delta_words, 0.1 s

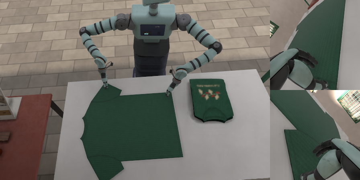R -272 1234 767, 0 100 0, 9 0 -100, 55, tips 13 6 104, 18 74 106, 3 73 105. L 221 1239 679, 0 100 0, 60 0 80, 45, tips 13 -11 104, 18 -68 106, 3 -68 105. Base. Camera 1284, -3 87 50, 100 4 0

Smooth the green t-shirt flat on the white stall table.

R right 1 down 20 near 1 tipaway 0 close 7t500504500i500497500m500496500 L left 1 down 16 near 1 tipaway 0 close 1t500500500i500499500m500500500
